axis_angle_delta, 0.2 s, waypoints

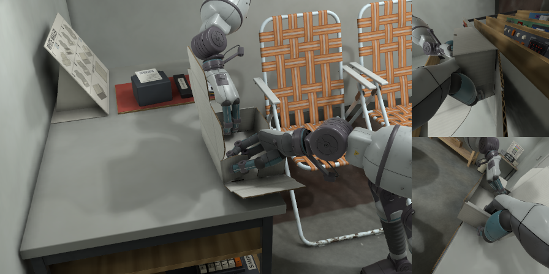R 658 -120 828, 0 0 -100, 1 100 0, 4, tips 23 56 149, 30 80 152, 6 81 152. L 709 124 850, 92 -3 -40, 3 100 1, 0, tips 21 -49 153, 25 -66 154, 6 -65 155. Base. Camera 956 1006 1470, -17 -85 -50, -97 23 -6

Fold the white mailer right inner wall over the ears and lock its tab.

right position: 0.0 0.0 -0.1; gripper: 0.0; thumb: 0.3 2.1 -1.1; index: -0.1 -1.4 -0.4; middle: 0.0 -0.5 -0.2
left position: -0.1 -0.2 -0.1; rotation: -0.69 -0.67 -0.27 0.4; thumb: 0.7 -3.4 -1.6; index: 0.4 2.1 -1.0; middle: 0.0 1.1 -0.6
base: 0.0 0.0 0.0
